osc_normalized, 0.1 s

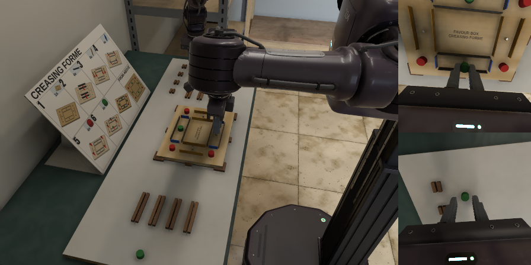R 561 -371 52, 0 0 -100, -100 0 0, 30. L 408 -6 64, 0 0 -100, 0 -100 0, 17. Base. Camera 295 738 733, 16 -72 -68, -98 -22 0

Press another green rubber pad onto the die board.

[0.000, 0.000, 0.000, 0.000, 0.000, 0.000, 0.46, -0.002, 0.001, -0.010, 0.000, 0.000, 0.000, 1.00, 0.000, 0.000, 0.000]
